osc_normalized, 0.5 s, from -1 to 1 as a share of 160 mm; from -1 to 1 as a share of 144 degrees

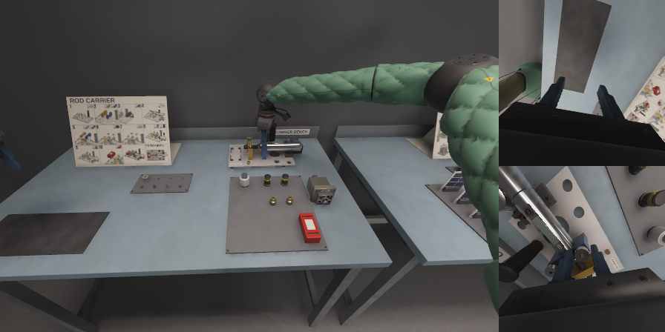R 883 -68 99, 0 0 -100, -95 30 0, 33. L 527 638 215, 0 0 -100, 100 6 0, 62. Base. Head 0 38. Camera 148 5 539, 79 0 -62, 0 -100 0

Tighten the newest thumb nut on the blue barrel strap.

[0.000, 0.000, 0.000, -0.001, 0.001, 0.344, 0.40, 0.000, 0.000, 0.000, 0.000, 0.000, 0.000, -0.12, 0.000, 0.000, 0.000, 0.000, 0.000]
